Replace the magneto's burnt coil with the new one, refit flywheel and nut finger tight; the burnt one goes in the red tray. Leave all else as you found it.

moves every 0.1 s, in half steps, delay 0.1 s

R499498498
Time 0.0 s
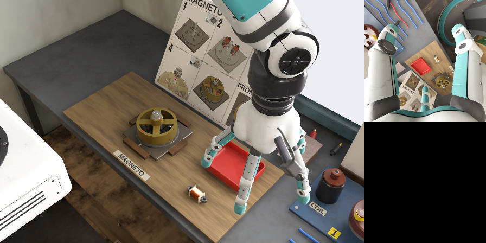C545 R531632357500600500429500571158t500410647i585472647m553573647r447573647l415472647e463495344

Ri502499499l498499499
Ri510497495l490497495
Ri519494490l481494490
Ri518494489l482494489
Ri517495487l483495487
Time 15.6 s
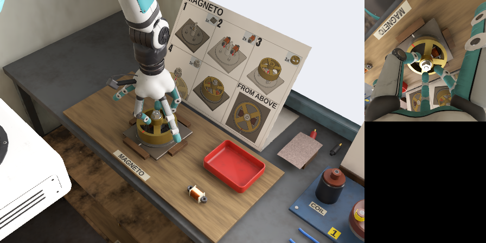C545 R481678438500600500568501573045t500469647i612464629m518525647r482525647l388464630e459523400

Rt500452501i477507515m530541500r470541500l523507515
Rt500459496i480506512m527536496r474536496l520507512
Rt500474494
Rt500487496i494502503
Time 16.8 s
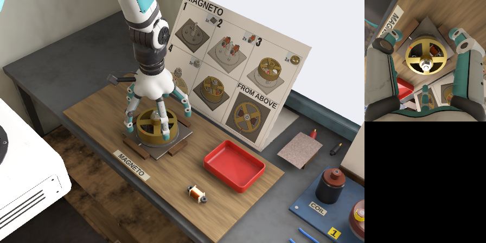C545 R481678438500600500582500557142t500422647i576476647m547565647r453565647l424475647e459523400

R499498498500528500500t500505500i490503500m494492500r506492500l510503500
R501498497500528500500t500505500i490503500m494491500r506491500l510503500
R501498497500528500500t500506500i490503500m494491500r506491500l510504500
R501498497500526500500t500506500i490503500m494491500r506491500l511504500
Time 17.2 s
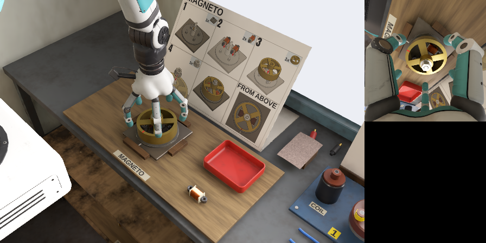C545 R481678438500600500592500538120t500430647i564479647m540554647r461554647l436479647e459523400

R501498497500526500500t500507500i490503500m493491500r507491500l511504500
R501498497500528500500t500508500i489503500m493491500r507491500l511503500
R499498498502528499500t500508500i489504500m493491500r507491500l511503500
R499498498502526499500t500508500i489504500m493491500r507491500l511503500
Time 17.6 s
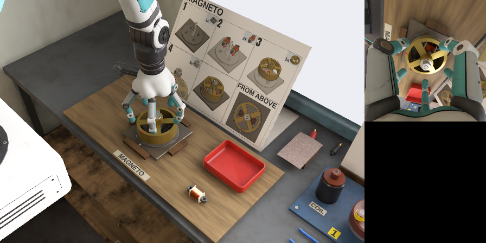C545 R481678438500600499598500518096t500439647i551483647m532543647r468543647l449484647e459523400

R499498498500526500500t500509500i489504500m493491500r507491500l511504500
R501498497500528500500t500510500i489503500m493491500r507491500l511504500
R501498497500528500500t500510500i489503500m493490500r507490500l511504500
R501498497500526500500t500510500i489503500m493490500r507490500l511503500
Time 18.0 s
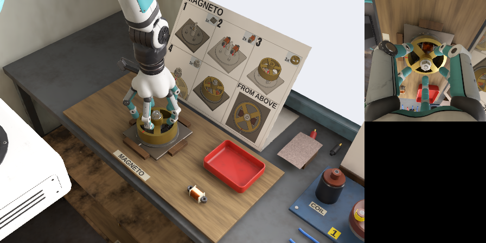C545 R481678438500600500600500497070t500451647i538488647m523532647r477532647l462488647e459523400

R499498498500526500500t500511499i489504499m493490499r507490499l511503499
R499498498500528500500t500511499i494502499m496495499r504495499l506502499
R499498498500528500500t500511500i494502500m497496500r503496500l505502500
R501498497502526499500t500511500i497501500
